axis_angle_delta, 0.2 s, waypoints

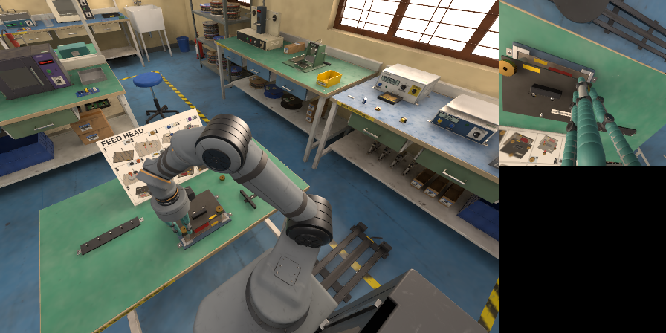R 418 114 81, 0 0 -100, -90 44 0, 25. Base. Camera 5 122 761, 56 -40 -72, -58 -81 0

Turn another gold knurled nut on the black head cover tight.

rotation: 0.00 0.00 -1.00 25.5; gripper: 3.9
base: 0.0 0.0 0.0
